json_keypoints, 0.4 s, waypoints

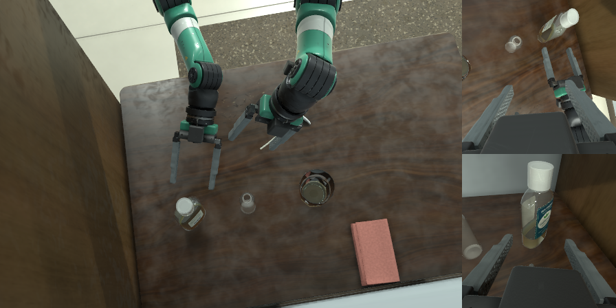R 524 -201 81, 84 -30 -46, -33 -94 0, 80. L 500 -50 238, 8 -44 -90, -26 -88 41, 80. Camera 829 -91 1245, -29 -1 -96, 16 99 -6
{"right": {"points": [423.2, -165.0, 136.1, 540.3, -153.4, 80.9, 507.1, -247.7, 81.2]}, "left": {"points": [490.9, 2.4, 345.9, 487.4, -93.9, 258.7, 513.2, -6.4, 218.1]}}

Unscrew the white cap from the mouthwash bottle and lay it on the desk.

{"right": {"points": [502.7, -165.7, 109.5, 620.2, -174.9, 54.7, 571.0, -261.9, 54.9]}, "left": {"points": [491.7, 2.3, 346.1, 487.9, -93.8, 258.7, 513.6, -6.1, 218.2]}}
